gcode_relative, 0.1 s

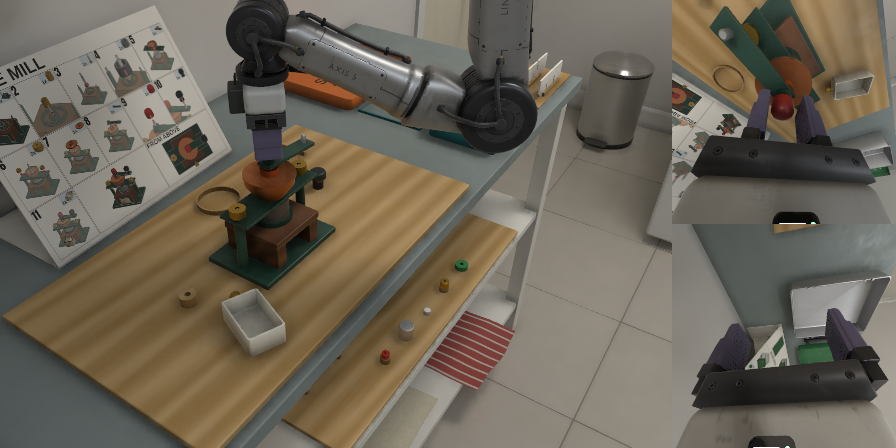R 583 -213 1226, 0 0 -100, 0 100 0, 94. L 184 6 1050, 0 0 -100, 77 64 0, 34. Base. Camera 829 525 1526, -68 -42 -60, -53 85 0

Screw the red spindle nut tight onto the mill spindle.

T2 G91 G1 X0.9 Y-0.1 Z-0.1 A-0.2 B0.3 C12.3 S33.8
